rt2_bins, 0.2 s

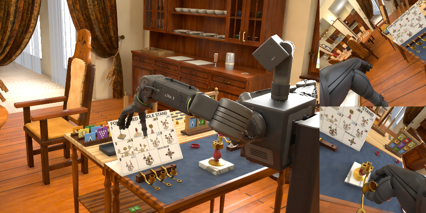R 439 -328 238, -18 16 -97, 88 -42 -23, 19, tips 12 23 104, 20 55 105, 5 55 105, -9 36 47, -18 36 43. L 341 454 475, 0 0 -100, -100 0 0, 81, tips 13 10 103, 18 -89 104, 3 -90 105, -11 -90 102, -24 -88 86. Base. Camera -557 1264 918, 67 -69 -28, -71 -70 3

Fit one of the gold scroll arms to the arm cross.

0 128 127 122 129 129 125 241 128 128 128 128 128 128 128 128 128 128 128 128 128 128 128 128 128 128 128 128 128 0 128 128 128 128 128 128 128 128 128 128 128 128 128 128 128 128 128 128
